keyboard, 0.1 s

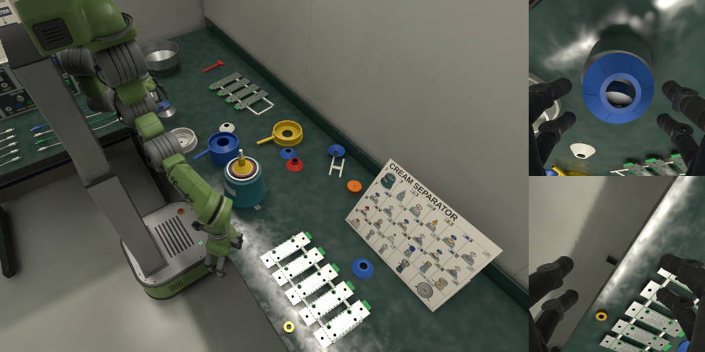R -136 932 462, 0 100 0, 42 0 91, 79, tips 19 -47 147, 18 48 147, -18 48 147, -18 -48 147. L -528 1046 1344, 32 95 -5, -5 7 100, 83, tips 18 49 147, 18 -50 146, -18 -50 147, -18 50 147. Base. Camera 1919, -2 77 64, 100 2 0

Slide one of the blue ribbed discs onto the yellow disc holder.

R> x1 L> a3 w1 e2 l3
